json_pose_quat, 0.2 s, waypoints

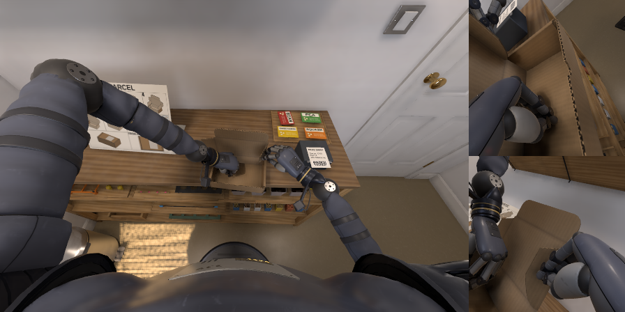R 463 -117 948, 55 58 -60, 42 42 80, 0, tips 12 49 121, 21 47 124, 2 49 125, -12 51 122, -27 53 109. L 454 21 837, 9 1 -100, -17 99 0, 0, tips 13 -49 121, 21 -46 124, 5 -52 125, -13 -51 122, -28 -53 109. Base. Head 0 56. Camera 119 -1 1467, 56 0 -83, 0 -100 0
{"right": {"position": [0.463, -0.117, 0.948], "rotation": [0.162, 0.338, 0.827, 0.418], "gripper": 0.000, "thumb": [0.012, 0.049, 0.121], "index": [0.021, 0.047, 0.124], "middle": [0.002, 0.049, 0.125], "ring": [-0.012, 0.051, 0.122], "little": [-0.027, 0.053, 0.109]}, "left": {"position": [0.454, 0.021, 0.837], "rotation": [0.044, -0.085, 0.995, 0.003], "gripper": 0.000, "thumb": [0.013, -0.049, 0.121], "index": [0.021, -0.046, 0.124], "middle": [0.005, -0.052, 0.125], "ring": [-0.013, -0.051, 0.122], "little": [-0.028, -0.053, 0.109]}, "base": [0.000, 0.000, 0.000], "head": [0.001, 0.976]}

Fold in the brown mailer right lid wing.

{"right": {"position": [0.466, -0.113, 0.946], "rotation": [0.169, 0.353, 0.821, 0.415], "thumb": [0.021, 0.078, 0.102], "index": [0.019, 0.029, 0.114], "middle": [0.005, 0.039, 0.119]}, "left": {"position": [0.453, 0.023, 0.828], "rotation": [0.043, -0.084, 0.996, 0.006], "thumb": [0.021, -0.079, 0.102], "index": [0.019, -0.028, 0.114], "middle": [0.005, -0.041, 0.119], "little": [-0.028, -0.054, 0.109]}}
